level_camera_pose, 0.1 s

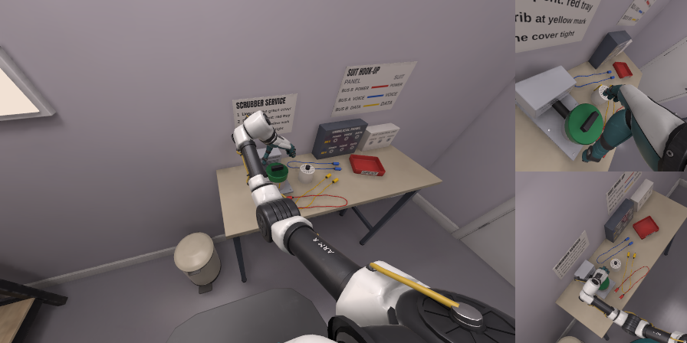R 85 477 578, 0 100 0, 86 0 51, 96, tips 15 -18 120, 21 112 121, 4 112 122, -13 113 118, -27 105 102. Base. Camera 659, 0 69 72, 100 0 0
R521619395500600500586500551096t500500500i500500500m500500500r500500500l500500500 B500500500

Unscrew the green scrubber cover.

R522621394i500499500r500499500l499504497
